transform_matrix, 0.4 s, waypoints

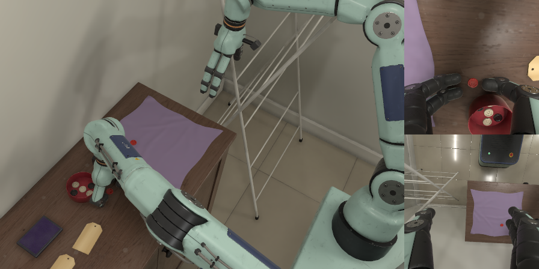R 619 -321 270, 0 0 -100, 0 100 0, 152, tips 0 -92 177, 15 90 178, -15 90 178. L 751 77 2, 0 0 -100, -12 99 0, 37, tips 0 30 158, 15 -29 160, -15 -29 160. Camera 287 585 1182, 23 -57 -79, -86 -50 11
right matrix: -1.000 0.001 0.001 0.619 0.001 1.000 0.000 -0.321 -0.001 0.000 -1.000 0.270; gripper: 0.152; thumb: 0.000 -0.092 0.177; index: 0.015 0.090 0.178; middle: -0.015 0.090 0.178
left matrix: -0.992 -0.123 0.000 0.751 -0.123 0.992 -0.002 0.077 0.000 -0.002 -1.000 0.002; gripper: 0.037; thumb: 0.000 0.030 0.158; index: 0.015 -0.029 0.160; middle: -0.015 -0.029 0.160

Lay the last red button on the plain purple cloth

right matrix: -1.000 0.001 0.000 0.619 0.001 1.000 0.000 -0.321 0.000 0.000 -1.000 0.270
left matrix: -0.993 -0.122 -0.002 0.750 -0.122 0.993 0.001 0.078 0.002 0.001 -1.000 0.001; gripper: 0.026; thumb: 0.000 0.025 0.158; index: 0.015 -0.023 0.160; middle: -0.015 -0.023 0.160
